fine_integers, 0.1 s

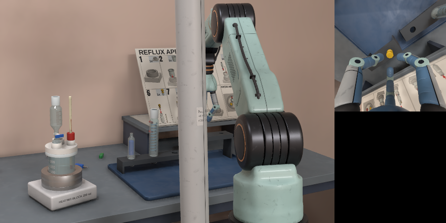R 576 -214 1044, 0 1 -100, 92 38 0, 35, tips 0 -25 147, 22 13 147, -22 12 147. Base. Camera -776 640 1403, 86 -46 -21, -46 -89 3
57601,-21423,104412,-17481,-26091,-87,3465,0,-2532,14652,2197,1269,14684,-2203,1243,14688,0,0,0

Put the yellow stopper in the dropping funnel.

57716,-21660,102858,-17511,-26113,-79,3449,0,-2486,14668,2194,1256,14689,-2200,1230,14693,4,9,0
